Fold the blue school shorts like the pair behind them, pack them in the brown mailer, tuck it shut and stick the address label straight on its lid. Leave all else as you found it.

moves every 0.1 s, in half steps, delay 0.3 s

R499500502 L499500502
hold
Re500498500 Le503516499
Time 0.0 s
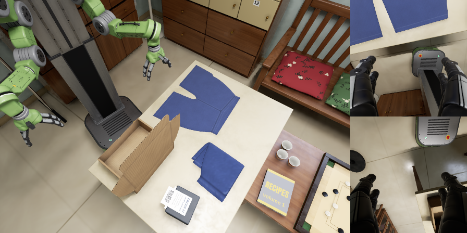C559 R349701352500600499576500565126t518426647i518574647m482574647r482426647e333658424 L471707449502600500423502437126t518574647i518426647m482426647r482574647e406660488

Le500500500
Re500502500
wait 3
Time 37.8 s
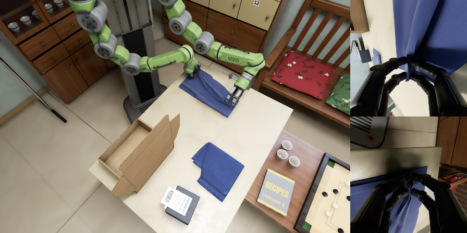C559 R525743479527590533556457571001t517498646i518515646m482511647r482493646e435708462 L575740418451567444544574550002t518508645i518491645m482491646r482509645e536694489

L502486510t500499500
L504482514501502498500i500501500m500501500
L508480520501504498500
L509474530504504497500
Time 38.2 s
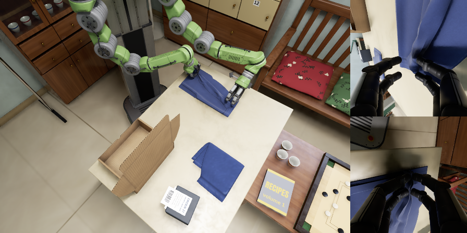C559 R525743479527590533556457571001t517498646i518515646m482511647r482493646e435708462 L576738419452567444544574551029t518523647i518478646m482478647r482522646e537693489

L507470538505506496500
L498470542505506496500
L489472542505508496500
L480474546506508497500
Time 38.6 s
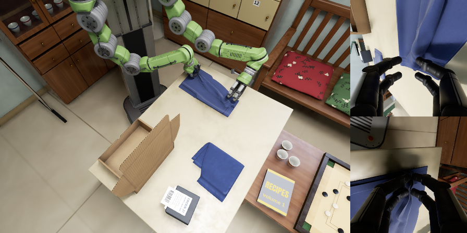C559 R525743479527590533556457571001t517498646i518515646m482511647r482493646e435708462 L577734423452569446546573551027t518521647i518479646m482478647r482522646e537692490

L475476548506508497500
L469484549505508496500
L465488545505508496500
Re502502501 L462494541507508495500e464480517
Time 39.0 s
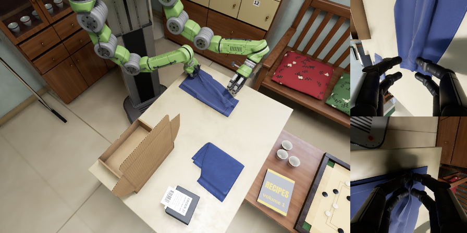C559 R525743479527590534556457571001t517498646i518515646m482511647r482493646e435708462 L576729432452572451551569551027t518521647i518479646m482479647r482522646e535690494

Re503504499 L459498535507508495500e463478514
Re503504499 L455502530507510495500e459482514
Re503504499 L452504527507510495500e459488514
Re503504499 L461504518505508496500e466490509
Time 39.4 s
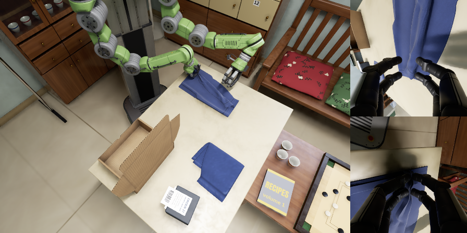C559 R525743479527590534556457571001t517498646i518515646m482511647r482493646e435708462 L570726442453576456556565551027t518521647i518479646m482479647r482522646e528688498

L472504510504504497500
L484502505
hold
L497498501500502500500
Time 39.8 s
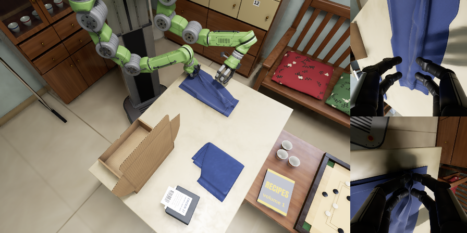C559 R525743479527590534556457571001t517498646i518515646m482511647r482493646e435709462 L561727447454580462562560551027t518521647i518479646m482479647r482522646e519685501

hold
Rt501525483i500462477m500462475r500537474
R497494501t501516489i500470484m500471483r500527483
R497490501501498498500t501498497i500489495m500491495r500506495
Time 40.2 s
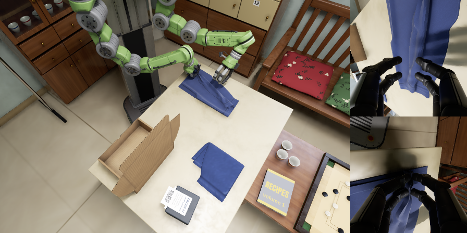C559 R525743479527590533556457571001t517498646i518515646m482511647r482493646e435709462 L560728448454581463563559551027t518521647i518479646m482479647r482522646e517685502

R497488501t501485501i500503500m500507500r500490500
R497488501t501484501i500506501m500509500r500487500
R499486502t500486501i500508502m500510500r500487501
R501486503t500495500i500504501m500505500r500494501
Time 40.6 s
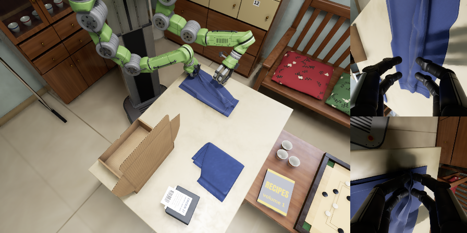C559 R525742479528590534555456571003t518495645i518514646m482511647r482492646e435709462 L560728448454581463563559551027t518521647i518479646m482479647r482522646e517685502

R501486503t500501500m500501500r500499500
R501486503t500502500r500501500
R501476498
R501468489500498500500r500501500
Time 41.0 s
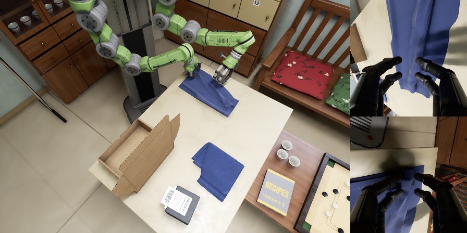C559 R526740479528590534555456571025t518479646i518519647m482520646r482479646e436708462 L560728448454581463563559551027t518521647i518479646m482479647r482522646e517685502

R502464474500496500500
R504468463500496500500
R504476450500496500500
R501486439499496502500
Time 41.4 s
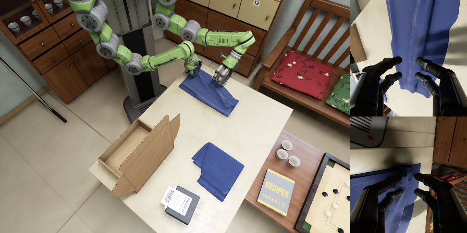C559 R526735478528590534554456572023t518481646i518520647m482520646r482480646e438707462 L560728448454581463563559551027t518521647i518479646m482479647r482522646e517685502

R500492432497496501500
R501496430497496501500
R501498430497496501500
R500500432499496502500
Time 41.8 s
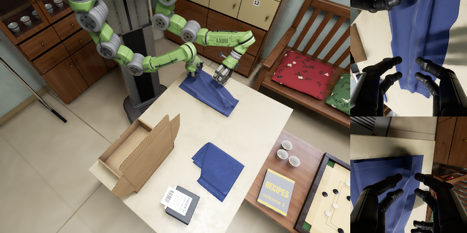C559 R527730468526590535552456573023t518481646i518520647m482520646r482481646e441704458 L560728448454581463563559551027t518521647i518479646m482479647r482522646e517685502

R502504433
R504510437497498501500
R505518439
R504522446497500501500
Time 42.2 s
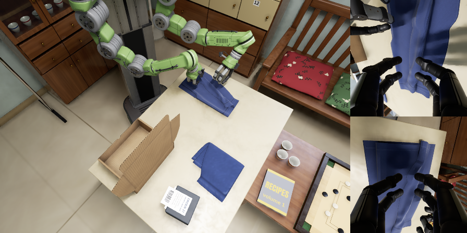C559 R528730454524590535550457575023t518481646i518520647m482520646r482481646e444702452 L560728448454581463563559551027t518521647i518479646m482479647r482522646e517685502

R504522459
R502516474
R500508487
hold
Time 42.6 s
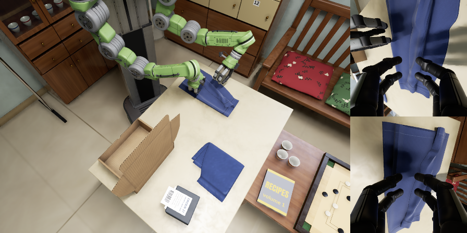C559 R529734441523591535550458576023t518481646i518520647m482520646r482481646e447700447 L560728448454581463563559551027t518521647i518479646m482479647r482522646e517685502

hold
hold
R496500503497500501500t500505500i500495500m500495500r500505500
R497504505
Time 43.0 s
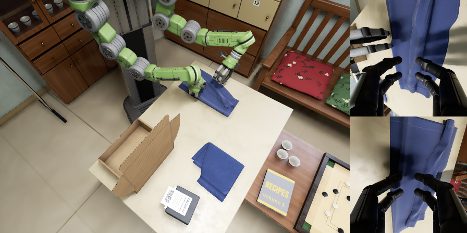C559 R530736437523591534550459576023t518481646i518520647m482520646r482481646e448699445 L560728448454581463563559551027t518521647i518479646m482479647r482522646e517685502

R498508508497502501500t500505500i500495500m500495500r500505500
R498510508496502503500t500505500i500494500m500495500r500505500
R496508507496500503500t500505500i500494500m500495500r500505500
R498508508497500501500t500505500i500494500m500495500r500505500
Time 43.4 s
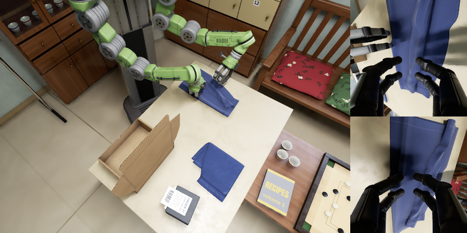C559 R530736437523592533550460577016t518484646i518516647m482516646r482484646e448700446 L560728448454581463563559551027t518521647i518479646m482479647r482522646e517685502

R497508510496500500500t500505500i500494500m500495500r500505500
R498508508495500502500t500505500i500494500m500495500r500505500
R498508508t500504500m500495500r500505500
R498508508497500501500t500503499i500495498m500496499r500504499
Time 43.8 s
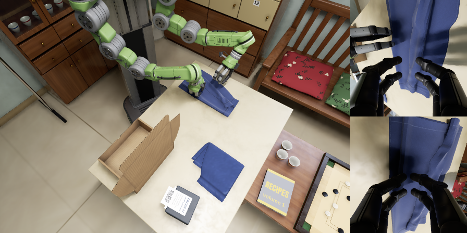C559 R530739439522593531551462577004t518490646i518510647m482511647r482490647e447700447 L560728448454581463563559551027t518521647i518479646m482479647r482522646e517685502

R496508507497500501500t500507497i500488495m500490496r500510496
R497506505496500503500t500512494i500482491m500484492r500516492
R497506505t500513494i500481490m500483491r500517491
R498504504
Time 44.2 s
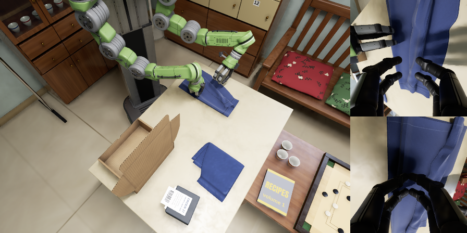C559 R530741440521594528552465578000t518494647i518507648m482507647r482493647e447701449 L560728448454581463563559551027t518521647i518479646m482479647r482522646e517685502

R497504501
R497502501
R497504501
R497504501
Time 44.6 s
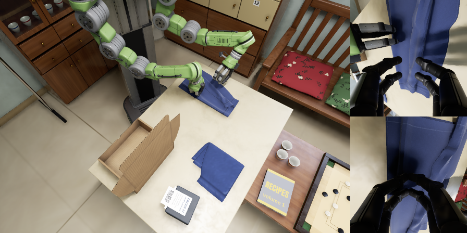C559 R530742441519594527552467579000t518495647i518505647m482506646r482495646e447701449 L560728448454581463563559551027t518521647i518479646m482479647r482522646e517685502

R497502501
R497502501
hold
R497504501
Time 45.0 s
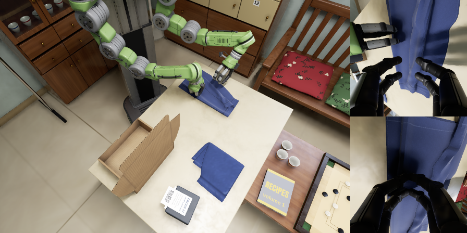C559 R529744441519594527552467579000t518495647i518505647m482506646r482495646e447701449 L560728448454581463563559551027t518521647i518479646m482479647r482522646e517685502

R497504501
R497504501
R497504501
R496504500
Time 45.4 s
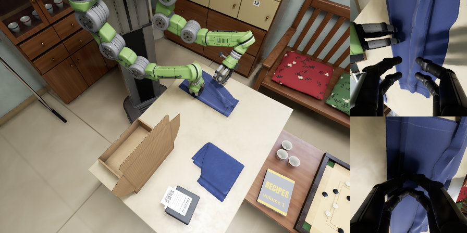C559 R529744441519594527552467579000t518495647i518505647m482506646r482495646e447702449 L560728448454581463563559551027t518521647i518479646m482479647r482522646e517685502

R497504501
R497506501
R497498501
hold
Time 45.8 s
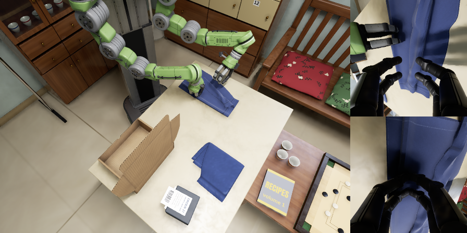C559 R529745441519594527552467579000t518495646i518505647m482506646r482495646e446702449 L560728448454581463563559551027t518521647i518479646m482479647r482522646e517685502

hold
hold
hold
hold
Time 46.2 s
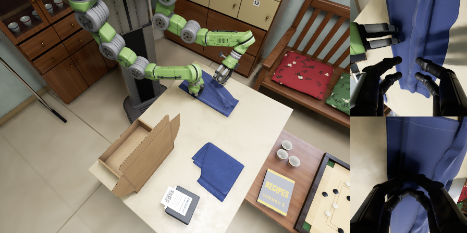C559 R529745441519594527552467579000t518495646i518506647m482506646r482495646e446702449 L560728448454581463563559551027t518521647i518479646m482479647r482522646e517685502

hold
R499502502
hold
hold
R497502501
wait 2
R499504502 L496500498501500498500t500495500i500504500m500505500r500495500
L493502496502500496500
L490504493503500495500t500495500i500504500m500505500
L492504494505500496500t500495500i500504500m500505500r500495500
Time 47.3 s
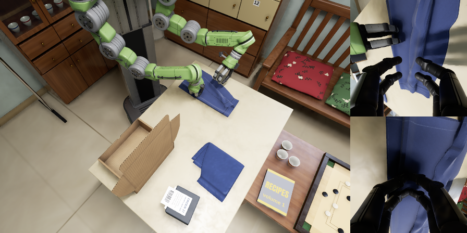C559 R529745441519594527552467579000t518495646i518506647m482506646r482495646e446702449 L560728448454581463563559551027t518521647i518479646m482479647r482522646e517685502

L492506494505500496500t500495500i500504500m500505500
L493506492505500496500t500495500i500504500m500505500r500495500e493500496
L493506492503502495500t500495500i500504500m500505500r500495500e493498496
L492504494504502493500t500495500i500504500m500505500r500495500
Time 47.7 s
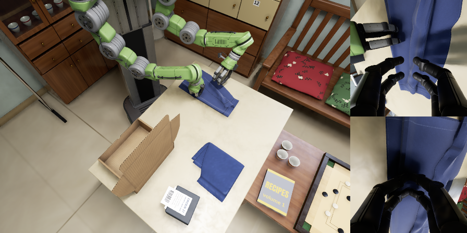C559 R530745441519594527552467579000t518495646i518506647m482506646r482495646e447702449 L559729447456583465564556552016t518515647i518483646m482484647r482516646e516686501

L492506494t500495500i500505500m500505500r500495500
L493504492503500495500t500496500i500505500m500505500r500495500
L492506494506500494500i500505500m500504500r500495500
Re500502500 L492508494506500494500i500505500e492500498
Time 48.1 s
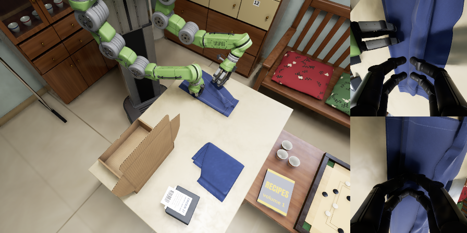C559 R530745441519594527552467579000t518495646i518506647m482506646r482495646e447701449 L558730445459585468567552553004t518508647i518488646m482490647r482510647e515687501

L492508494505500496500t500495498i500505498m500506497r500495498e494498499
L494508494503500495500t500492496i500509495m500511495r500490495
L494506494503500495500t500489495i500513493m500515493r500486493
L494508494503500495500t500488494i500517491m500518491r500483491
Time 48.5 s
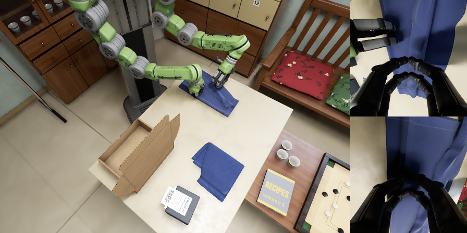C559 R530745441519594527552467579000t518495646i518506647m482506646r482495646e447701449 L557732444462588470569548555000t518506647i518492647m482493648r482507647e513688500

L492508494503502495500i500517492r500483491
L491508495505502496500
L493506496505500496500
L493508496503500495500
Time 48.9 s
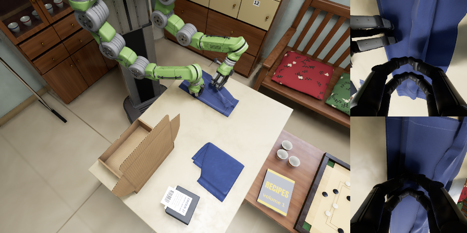C559 R530745441519594527552467579000t518495646i518506647m482506646r482495646e447701449 L556734442465590473570544556000t518504646i518493646m482495647r482506647e512689500

L494508494503500495500
L494508494503502495500
L494508494503502495500
L493508496504500497500
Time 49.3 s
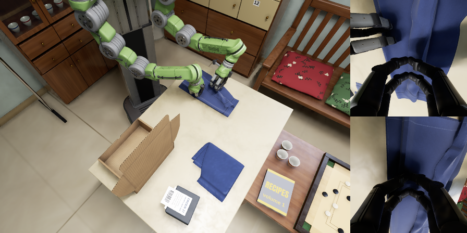C559 R530745441519594527552467579000t518495646i518506647m482506646r482495646e447701449 L555736442468591475572540556000t518504646i518493646m482495647r482506646e511690499

L495508497504500497500
L496508495502500496500
L496508495503500495500
L495508497503500495500
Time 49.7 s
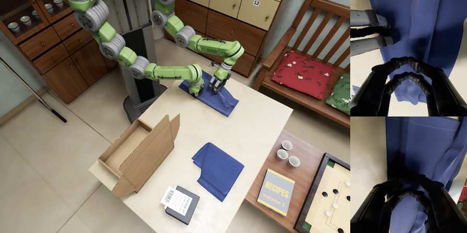C559 R530745441519594527552467579000t518495646i518506647m482506646r482495646e447701449 L554738440470593478574537557000t518504646i518493646m482495647r482506646e510691499

L493510496502502496500
L494510494502502496500
L496508495502500496500
L496506498504500497500
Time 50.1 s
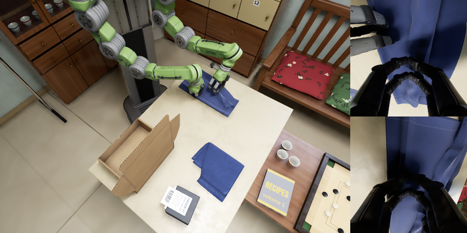C559 R530745441519594527552467579000t518495646i518506647m482506646r482495646e447701449 L553740440473594480575533557000t518504646i518493646m482495647r482506646e509693499

L496504500
L497504501t500488494
L497504501
hold
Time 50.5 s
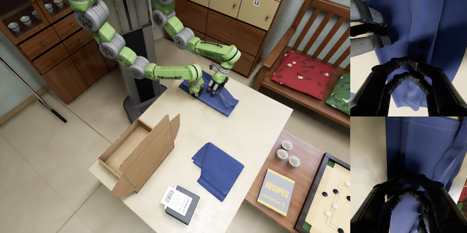C559 R530745441519594527552467579000t518495646i518506647m482506646r482495646e447701449 L553742439475595482576531557000t518504646i518493646m482495647r482506646e509694498

L497502501
L499504502
L499504502
L498504499
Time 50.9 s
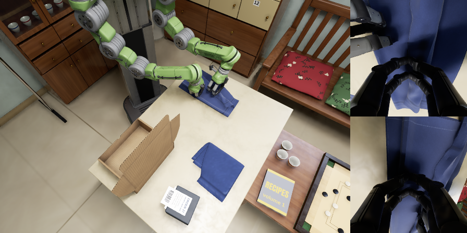C559 R530745441519594527552467579000t518495646i518506647m482506646r482495646e447701449 L553743439475595482576531557000t518503646i518493646m482495647r482506646e509694498

L498504499
L497504501
hold
L497504501
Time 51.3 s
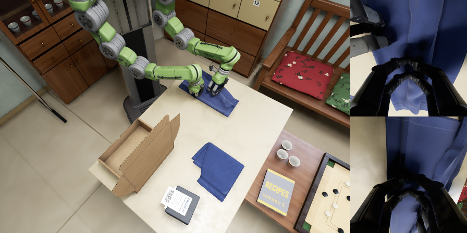C559 R530745441519594527552467579000t518495646i518506647m482506646r482495646e447701449 L553744439475595482576531557000t518503646i518493646m482495647r482506646e509694498

L497504501
L497504501
L499506502
L497498501
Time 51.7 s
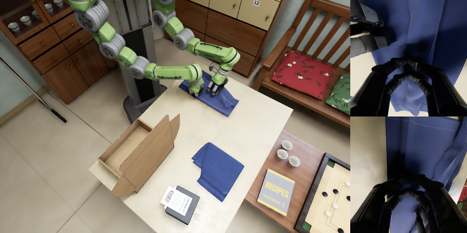C559 R530745441519594527552467579000t518495646i518506647m482506646r482495646e447701449 L553745439475595482576531557000t518503646i518493646m482495647r482506646e508695498

hold
hold
hold
hold
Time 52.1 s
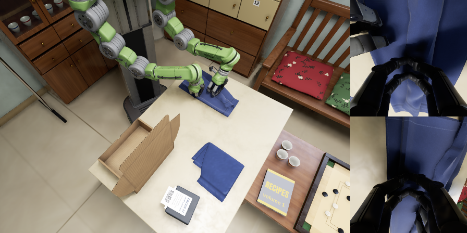C559 R530745441519594527552467579000t518495646i518506647m482506646r482495646e447701449 L553745439475595482576531557000t518503646i518493647m482495647r482505646e508695498

hold
L504500505
L511500508
L516500513
L517498516
L517498516
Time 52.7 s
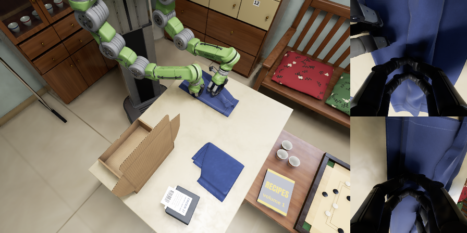C559 R530745441519594527552467579000t518495646i518506647m482506646r482495646e447701449 L553745439475595482576531557000t518503646i518493647m482495647r482505646e508695498

L516498513
L514500512
L514500512
L513500514
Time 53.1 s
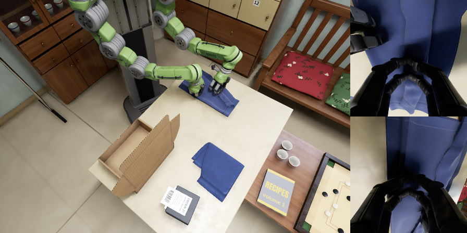C559 R530745441519594527552467579000t518495646i518506647m482506646r482495646e447701449 L557745442475595482576531557000t518503646i518493647m482495647r482505646e510694498

L515498515
L515498515
L513498514
L507500508
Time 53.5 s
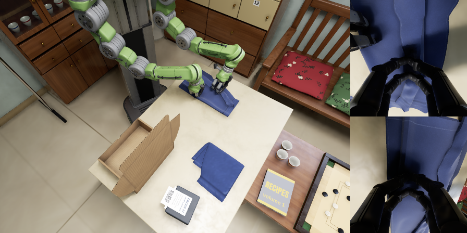C559 R530745441519594527552467579000t518495646i518506647m482506646r482495646e447701449 L560745444475595482576531557000t518503646i518493647m482495647r482505646e512694499

R496504503
hold
hold
L503498506
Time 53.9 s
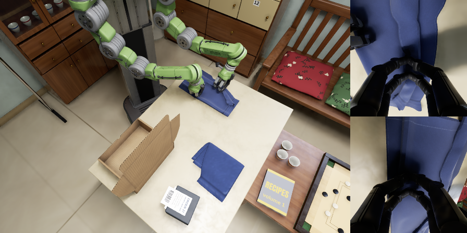C559 R530745441519594527552467579000t518495646i518506647m482506646r482495646e447701449 L563745447475595482576531557000t518503646i518493647m482495647r482505646e513694499

L510498512
L515500515
L514500516
L514500516
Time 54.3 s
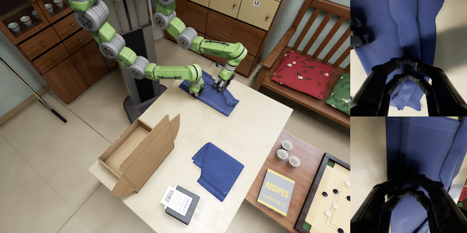C559 R530745441520594527552467579000t518495646i518506647m482506646r482495646e446702450 L563745448475595482576531557000t518503646i518493647m482495647r482505646e513694499

R497504501 L512500515
L513500514
L515498515
L514498516
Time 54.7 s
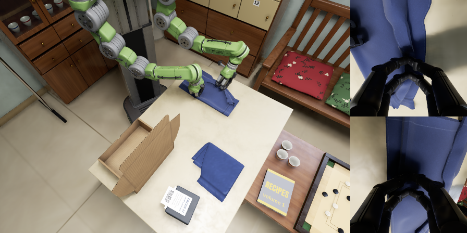C559 R530745441519594527552467579000t518495646i518506647m482506646r482495646e446702450 L567745451475595482576531557000t518503646i518493646m482495647r482505646e515694499

L512498515
L512496515
L512496515
L512492515
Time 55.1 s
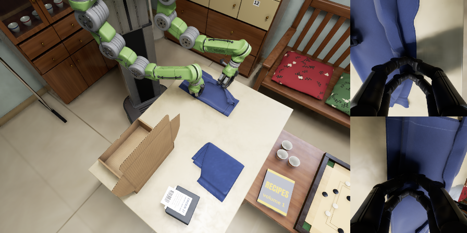C559 R530745441519594527552467579000t518495646i518506647m482506646r482495646e447701449 L570745454475595482576531557000t518503646i518493646m482495647r482505646e516693500

L512488515
L513480514
L511476513
L509472509
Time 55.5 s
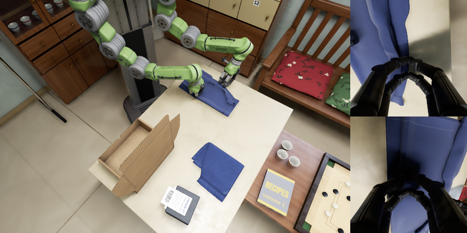C559 R530745441519594527552467579000t518495646i518506647m482506646r482495646e446701449 L573744457475595482576531557000t518503646i518493646m482495647r482505646e518693500

L505468507
L502464505
L501464503
L499476502
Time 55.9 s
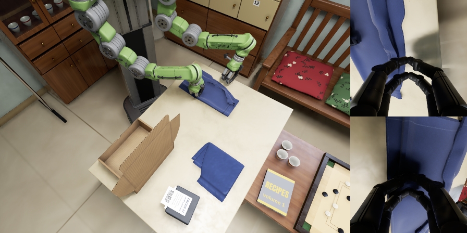C559 R530745441519594527552467579000t518495646i518506647m482506646r482495646e446701449 L576739459475595482576531557000t518503646i518493646m482495647r482505646e520690501

hold
hold
hold
hold
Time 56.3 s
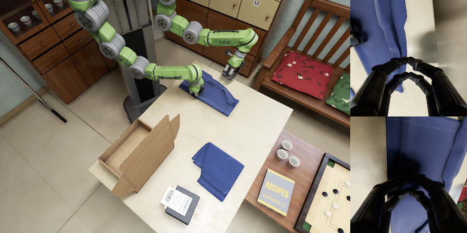C559 R530745441519594527552467579000t518495646i518506647m482506646r482495646e446701449 L576734460475595482576530557000t518503646i518493646m482495647r482505646e520686501

L495496488
L493492476498504499500
L490492463498506499500
L489494456500508500500
L490496451500508500500
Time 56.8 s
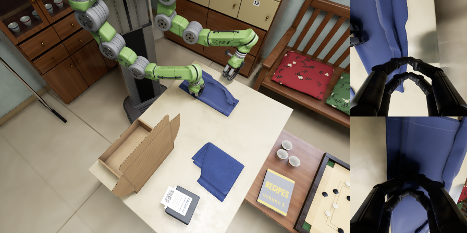C559 R530745441519594527552467579000t518495646i518506647m482506646r482495646e446701449 L576734458475595482576531557000t518503646i518493646m482495647r482505646e520686500

L489496449498508499500
L489496449498510499500
L487498448498510499500
L483502446500510500500
